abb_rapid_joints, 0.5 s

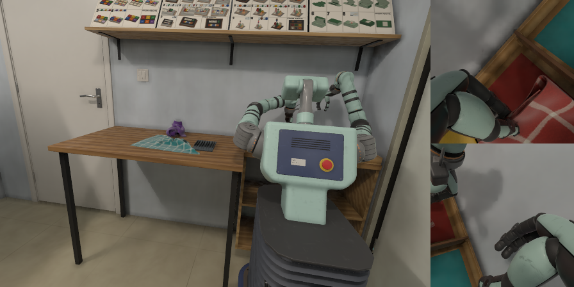R joints 109 50 -11 79 130 -154 73, 641 -215 1052, 0 0 -100, 87 50 0, 34, tips 13 16 105, 17 63 105, 4 63 105. L joints 130 27 -71 55 129 -118 96, 643 -38 903, -41 0 -91, -91 0 41, 0, tips 11 -29 106, 16 -42 105, 2 -42 106. Torso joints 52. Base. Camera -748 240 1158, 95 13 -27, 15 -99 6
T_ROB_R: MoveAbsJ [109.0,50.4,-10.5,78.6,129.8,-154.0,72.6], vmax, fine, tool0;
T_ROB_R: g_MoveTo 34.4;
T_ROB_R: Set_thumb [12.5,15.7,104.5];
T_ROB_R: Set_index [17.4,62.9,105.0];
T_ROB_R: Set_middle [3.6,62.6,105.3];
T_ROB_L: MoveAbsJ [129.7,27.2,-70.8,54.8,128.8,-118.5,96.2], vmax, fine, tool0;
T_ROB_L: g_MoveTo 0.1;
T_ROB_L: Set_thumb [11.3,-29.3,105.7];
T_ROB_L: Set_index [15.5,-41.9,105.3];
T_ROB_L: Set_middle [2.1,-42.1,105.8];
Set_torso [52.2];
Set_base [0.0,0.0,0.0];

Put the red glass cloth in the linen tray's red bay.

T_ROB_R: g_MoveTo 34.3;
T_ROB_R: Set_thumb [12.6,15.6,104.5];
T_ROB_R: Set_index [17.4,62.7,105.0];
T_ROB_R: Set_middle [3.6,63.2,105.8];
T_ROB_L: MoveAbsJ [127.5,24.4,-70.3,48.6,124.3,-115.6,90.4], vmax, fine, tool0;
T_ROB_L: g_MoveTo 0.0;
T_ROB_L: Set_thumb [14.8,-51.7,97.5];
T_ROB_L: Set_index [16.4,-28.3,99.9];
T_ROB_L: Set_middle [3.6,-34.8,101.9];
Set_base [0.2,0.0,0.0];
